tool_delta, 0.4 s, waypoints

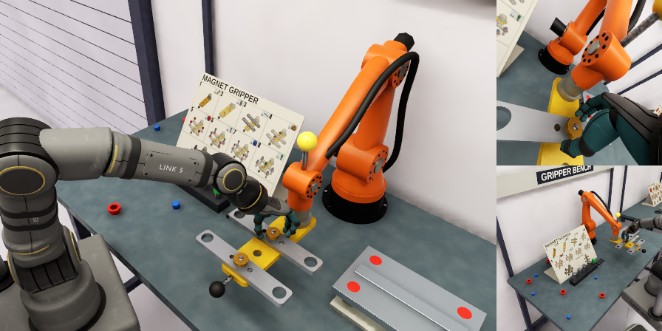R 62 617 592, 0 100 0, 97 0 25, 44, tips 13 11 105, 18 68 105, 3 68 105. Base. Camera 782, 1 60 80, 100 -1 0

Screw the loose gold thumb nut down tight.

R500500499500501496497t500503500i500497500m500497500 B500500500
